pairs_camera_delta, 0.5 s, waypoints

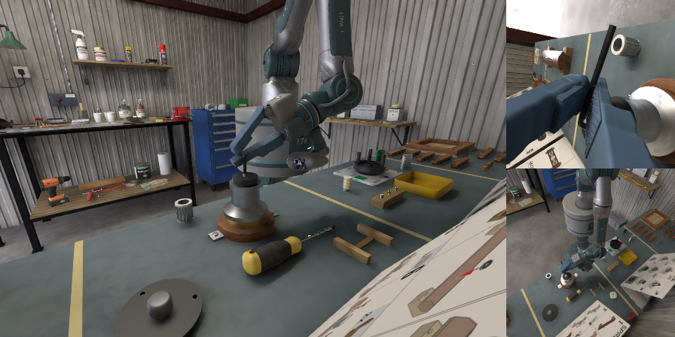R -32 -21 433, -84 53 -16, 43 81 41, 4. Base. Camera 1103, -1 -95 -30

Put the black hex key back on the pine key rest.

position x=+12 y=-32 z=-11 rotation rx=+0.0 ry=+7.4 rz=-4.2 grip=-4 | base forward=+0 left=+0 turn_left=+0.0
